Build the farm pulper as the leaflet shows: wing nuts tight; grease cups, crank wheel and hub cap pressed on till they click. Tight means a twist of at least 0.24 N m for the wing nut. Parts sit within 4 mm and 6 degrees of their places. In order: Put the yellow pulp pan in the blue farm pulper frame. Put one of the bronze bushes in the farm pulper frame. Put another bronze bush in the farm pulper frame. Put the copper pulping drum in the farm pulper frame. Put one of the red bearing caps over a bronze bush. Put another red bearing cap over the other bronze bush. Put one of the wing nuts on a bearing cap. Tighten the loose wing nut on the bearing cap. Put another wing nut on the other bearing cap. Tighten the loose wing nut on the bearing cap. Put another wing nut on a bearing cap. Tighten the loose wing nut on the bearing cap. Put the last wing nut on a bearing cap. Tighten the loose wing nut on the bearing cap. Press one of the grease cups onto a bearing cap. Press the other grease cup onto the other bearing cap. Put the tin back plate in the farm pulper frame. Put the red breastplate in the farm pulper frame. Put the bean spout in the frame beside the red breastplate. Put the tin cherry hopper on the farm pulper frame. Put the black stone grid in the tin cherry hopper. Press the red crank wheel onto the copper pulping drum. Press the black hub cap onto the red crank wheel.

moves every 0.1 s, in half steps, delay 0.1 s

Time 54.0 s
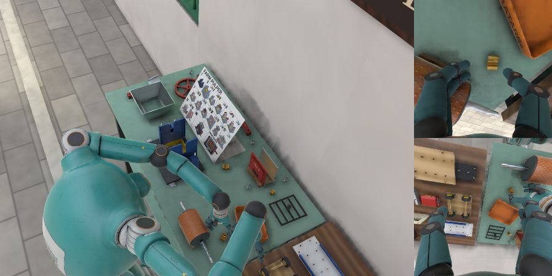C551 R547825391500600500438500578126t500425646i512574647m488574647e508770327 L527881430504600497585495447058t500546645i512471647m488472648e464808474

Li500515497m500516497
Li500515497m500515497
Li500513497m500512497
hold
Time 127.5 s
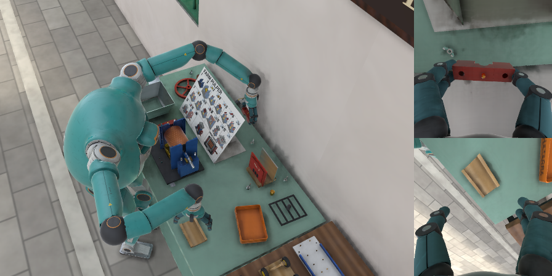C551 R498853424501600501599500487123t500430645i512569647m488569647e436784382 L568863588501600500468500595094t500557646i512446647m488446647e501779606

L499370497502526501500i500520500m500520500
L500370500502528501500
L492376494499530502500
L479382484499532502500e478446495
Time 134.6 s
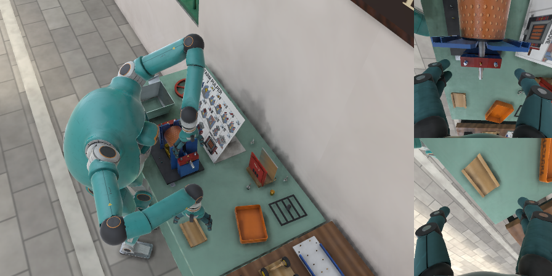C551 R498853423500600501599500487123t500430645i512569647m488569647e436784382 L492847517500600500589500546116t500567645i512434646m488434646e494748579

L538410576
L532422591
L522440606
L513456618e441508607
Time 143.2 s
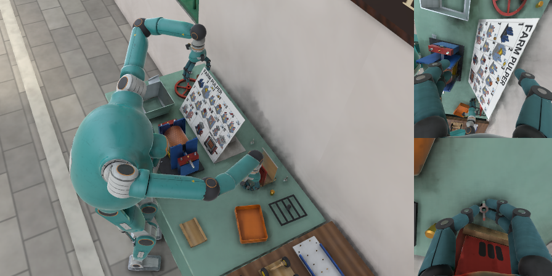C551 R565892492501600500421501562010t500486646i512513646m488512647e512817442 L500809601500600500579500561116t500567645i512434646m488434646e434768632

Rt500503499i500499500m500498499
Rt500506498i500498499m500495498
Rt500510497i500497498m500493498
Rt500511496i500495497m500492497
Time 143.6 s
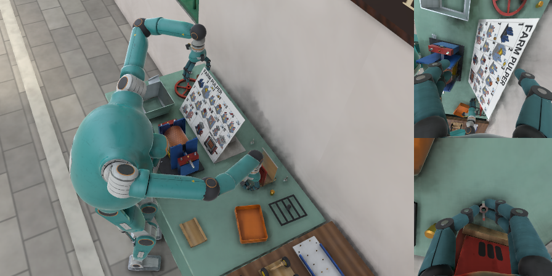C551 R565892493500600500421500562009t500486646i512511647m488512647e512817442 L500809601500600500579500561116t500567645i512434646m488434646e434768632

hold
Rt500509496
Ri500494498
R500500500
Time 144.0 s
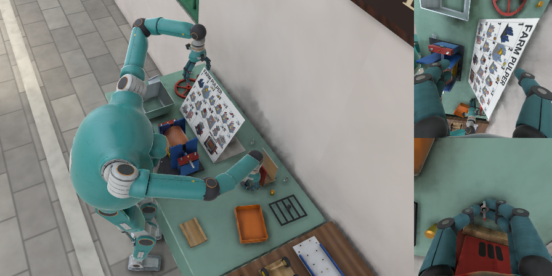C551 R565892492500600500421500562007t500487645i512511646m488511647e512817442 L500809601500600500579500561116t500567645i512434646m488434646e434768632

R500488500e503486497
R500476500
R499466502
R497464503499502502500
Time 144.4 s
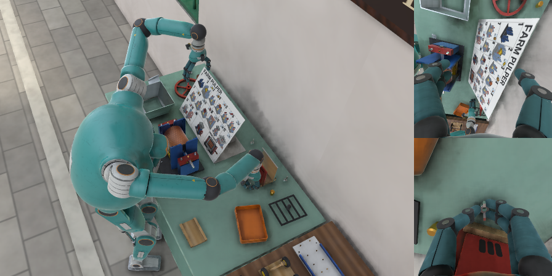C551 R565889493500600500421500562006t500488645i512511646m488511647e513814441 L500809601500600500579500561116t500567645i512434646m488434646e434768632

R481454507499510502500
R464446512500522500500
R447448516500536500500
R439456519500548500500
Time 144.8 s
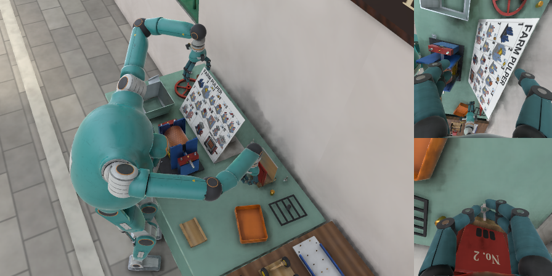C551 R561880494500600500426500568006t500488645i512511646m488511647e514810437 L500809601500600500579500561116t500567645i512434646m488434646e434768632

R439464523500554500500
R443468525501556503500e502482490
R445472524501556503500
R447476520499556502500
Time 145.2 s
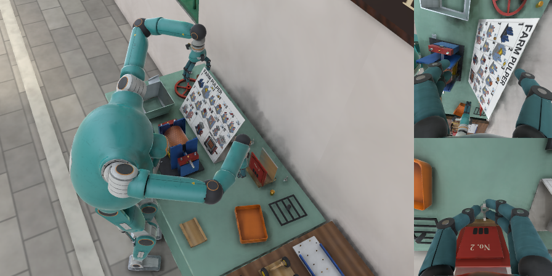C551 R548871499500600500457500590006t500488645i512511646m488511647e514806433 L500809601500600500579500561116t500567645i512434646m488434646e434768632

R446474517500556500500
R444474517500556500500
R446474517501556503500
R447474520501556503500
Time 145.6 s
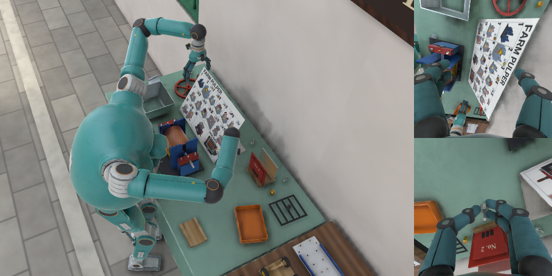C551 R536866503501600500497500600006t500488645i512511646m488511647e514804432 L500809601500600500579500561116t500567645i512434646m488434646e434768632

R447476520500556500500
R445476519500556500500e501486512
R445476519499556502500
R445476519499556502500
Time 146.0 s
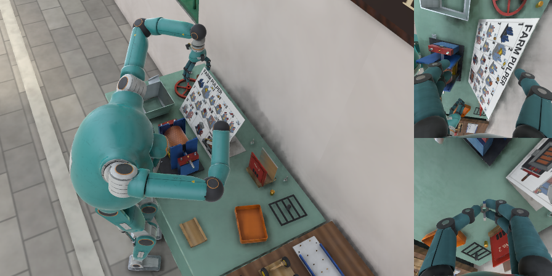C551 R525860508501600500537500593006t500488645i512511646m488511647e515802433 L500809601500600500579500561116t500567645i512434646m488434646e434768632

R443474520500556500500
R438472520500556500500
R434470521500556500500
R432474520500552500500
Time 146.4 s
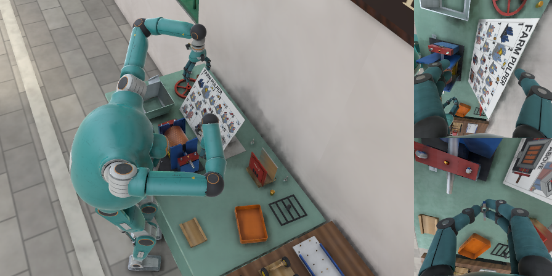C551 R512854512501600500571500570006t500488645i512511646m488511647e515800437 L500809601500600500579500561116t500567645i512434646m488434646e434768632

R437492518501538503500
R452512514501522503500
R473514507500510500500t500508497
hold
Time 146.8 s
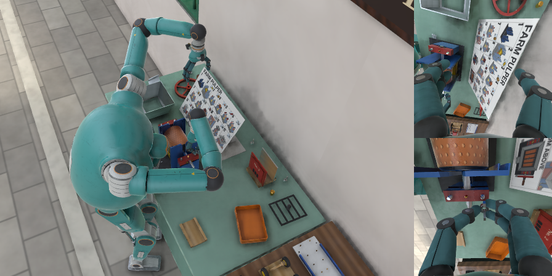C551 R500852516500600500588500547006t500488645i512511646m488511647e515800443 L500809601500600500579500561116t500567645i512434646m488434646e434768632

hold
hold
R502504510498514505500
R504506520495528511500
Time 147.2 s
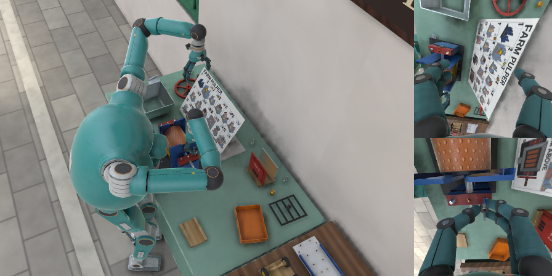C551 R498853516501600500589499546007t500488645i512511646m488511647e515800444 L500809601500600500579500561116t500567645i512434646m488434646e434768632

R502504514497522507500
hold
R500500500
hold
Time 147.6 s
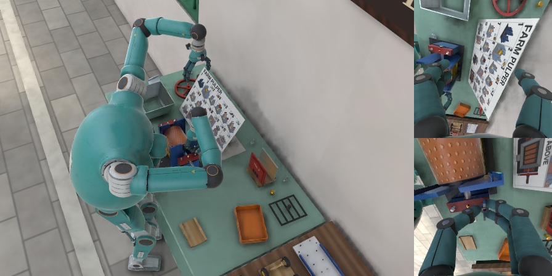C551 R499854519496600498594505533007t500488645i512511646m488511647e514801446 L500809601500600500579500561116t500567645i512434646m488434646e434768632

hold
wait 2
R502504501
R501512503
R499516502e501502498
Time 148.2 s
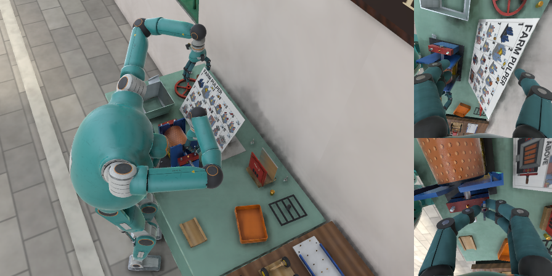C551 R499854519496600498594504533007t500488645i512511646m488511647e514801446 L500809601500600500579500561116t500567645i512434646m488434646e434768632

R500516500
R503514499
R501516498
hold
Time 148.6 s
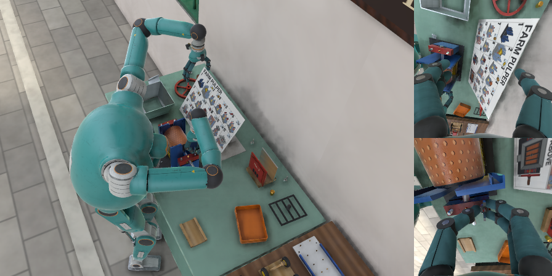C551 R499857519496600499594504533006t500487645i512511646m488510646e514802447 L500809601500600500579500561116t500567645i512434646m488434646e434768632

Rt500508497i500493497
hold
hold
Rt500504499i500497499m500497500
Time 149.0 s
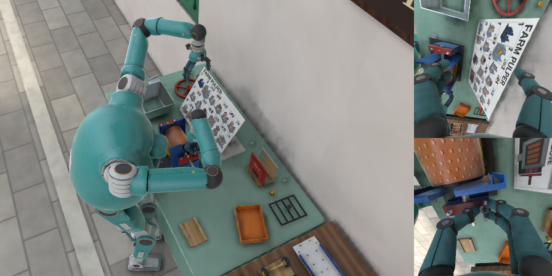C551 R499858519496600498594504533006t500487645i512511646m488510646e514802446 L500809601500600500579500561116t500567645i512434646m488434646e434768632

Rt500501500i500500501m500499500
Rt500499500i500502500m500502500
Rt500498500i500503500m500503500
Rt500497499i500504499m500504499
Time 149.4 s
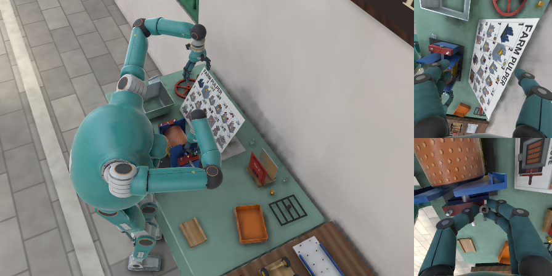C551 R499858519496600498594505533009t500486646i512512647m488511646e514803446 L500809601500600500579500561116t500567645i512434646m488434646e434768632

Rt500493499i500508500m500509500
Rt500484499i500514500m500515500
Rt500487500
Rt500492500
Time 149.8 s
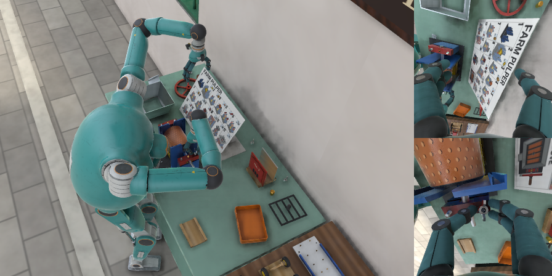C551 R499858519496600498594504533024t500478645i512519646m488519646e514803446 L500809601500600500579500561116t500567645i512434646m488434646e434768632

Rt500499500
hold
hold
R503500503502498501500
R506496511503492499500
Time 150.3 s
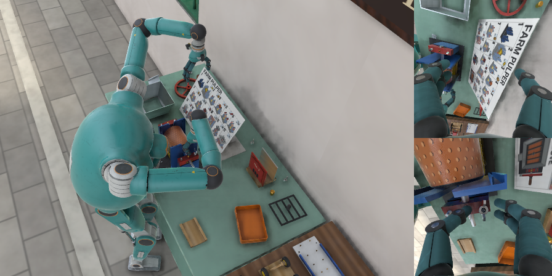C551 R499858519496600498594505533040t500471645i512528646m488528646e514803446 L500809601500600500579500561116t500567645i512434646m488434646e434768632

R508494517502488496500
R509492519502486495500
R509494515502486495500
R506496511502490496500
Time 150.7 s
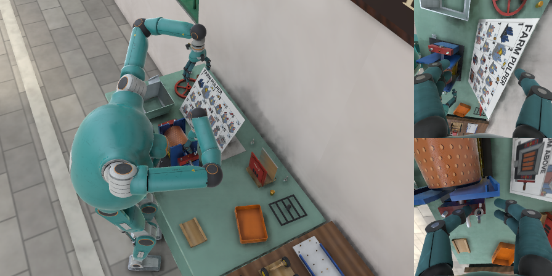C551 R501857522498600500591502540040t500471645i512528646m488528646e514802449 L500809601500600500579500561116t500567645i512434646m488434646e434768632

R508498512501494498500
R513500519
R519500522
R524500515
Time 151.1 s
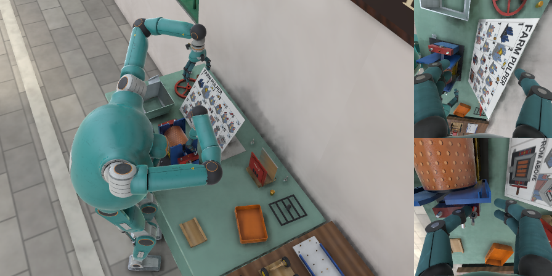C551 R503857525500600500589500545040t500471645i512528646m488528646e514801451 L500809601500600500579500561116t500567645i512434646m488434646e434768632

R529500504
R531500494
R526500485
R517502477
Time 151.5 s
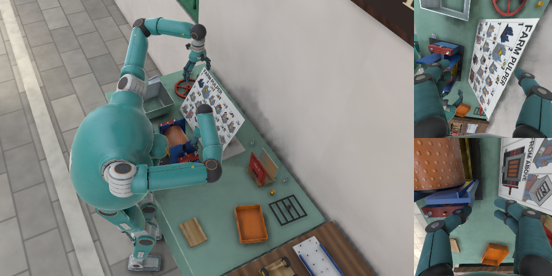C551 R509857527500600500589500545040t500471645i512528646m488528646e514801452 L500809601500600500579500561116t500567645i512434646m488434646e434768632

R506502472
R496500470
R485500474
R477500479
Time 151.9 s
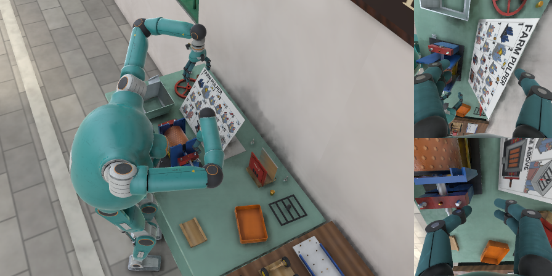C551 R510857521500600501589500545040t500471645i512528646m488528646e515801446 L500809601500600500579500561116t500567645i512434646m488434646e434768632

R472502490
R468502503
R471502516
R480500524
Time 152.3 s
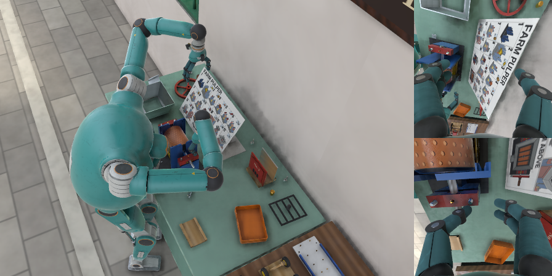C551 R505857519500600501589500545040t500471645i512528646m488528646e515802444 L500809601500600500579500561116t500567645i512434646m488434646e434768632

R491500529
R504502530
R515502526
R523502517
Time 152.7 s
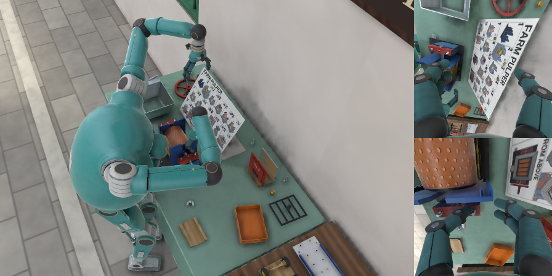C551 R503857525500600500589500545040t500471645i512528646m488528646e514802451 L500809601500600500579500561116t500567645i512434646m488434646e434768632

R528500506
R530498496
R526498485
R518502475
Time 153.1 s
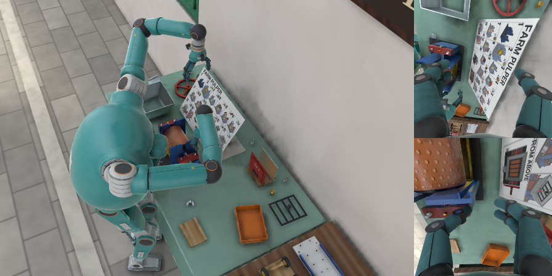C551 R508857526500600500589500545040t500471645i512528646m488528646e514802452 L500809601500600500579500561116t500567645i512434646m488434646e434768632

R507502470e505494469
R496500470
R485500474
R476502480
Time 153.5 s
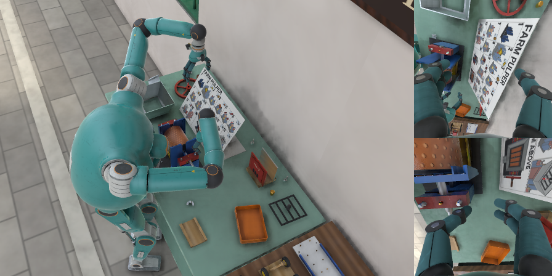C551 R510857520500600500589500545040t500471645i512528646m488528646e515801446 L500809601500600500579500561116t500567645i512434646m488434646e434768632

R471502491
R472502505
R475502517
R484500526
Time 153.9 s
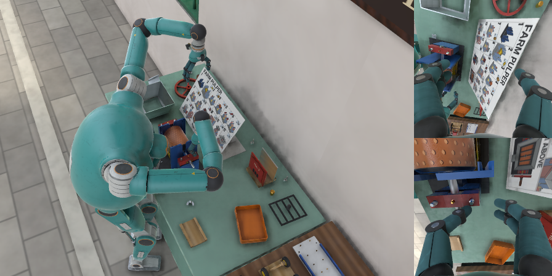C551 R504858518500600501589500545040t500471645i512528646m488528646e515802444 L500809601500600500579500561116t500567645i512434646m488434646e434768632

R493500530
R504500530
R515500526
R524500520
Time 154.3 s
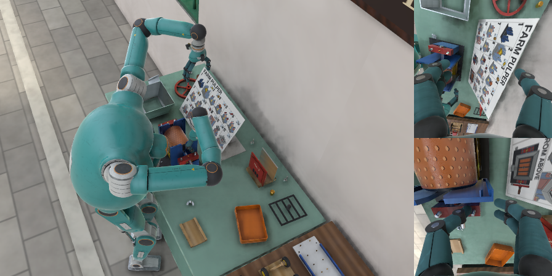C551 R503858524500600500589500545040t500471645i512528646m488528646e514802450 L500809601500600500579500561116t500567645i512434646m488434646e434768632

R529500509
R532500497
R529500484
R520500476
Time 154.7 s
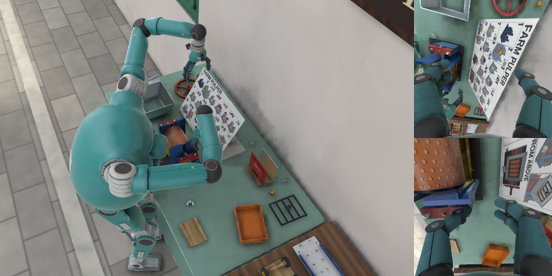C551 R509858526499600500589500545040t500471645i512528646m488528646e514802452 L500809601500600500579500561116t500567645i512434646m488434646e434768632

R507500470
R496500470
R484500473
R475500478
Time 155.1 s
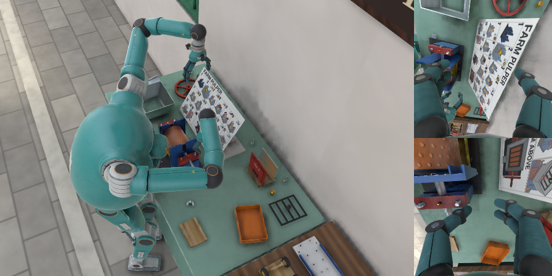C551 R510858521500600501589500545040t500471645i512528646m488528646e514802446 L500809601500600500579500561116t500567645i512434646m488434646e434768632

R470500489
R468500503
R470502517
R481502527
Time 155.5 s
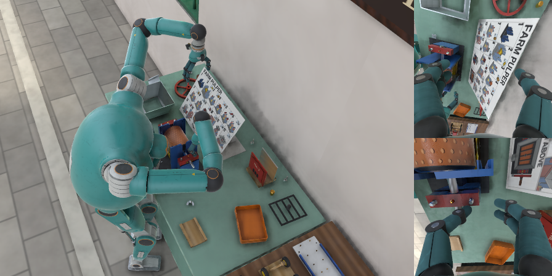C551 R504858518500600501589500545040t500471645i512528646m488528646e515803444 L500809601500600500579500561116t500567645i512434646m488434646e434768632

R492500532
R505500533
R516502529
R527502519
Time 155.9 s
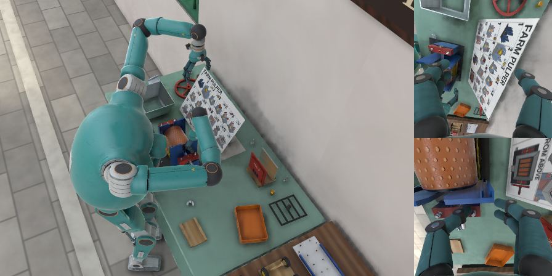C551 R502858525500600500589500545040t500471645i512528646m488528646e514803451 L500809601500600500579500561116t500567645i512434646m488434646e434768632

R530500507
R530498496
R527498484e504492482
R518500475e505492474
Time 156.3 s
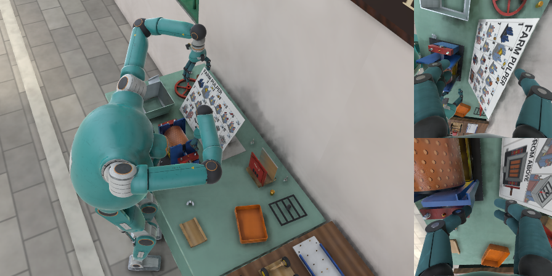C551 R508858527499600500589500545040t500471645i512528646m488528646e514802452 L500809601500600500579500561116t500567645i512434646m488434646e434768632

R506500472
R498500471
R492500474
R484500482
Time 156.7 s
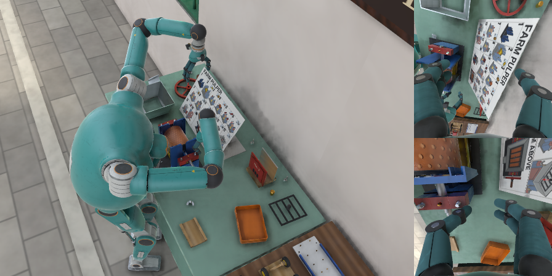C551 R510858521500600501589500545040t500471645i512528646m488528646e515801446 L500809601500600500579500561116t500567645i512434646m488434646e434768632

R479500488
R479500497
R484500502
hold
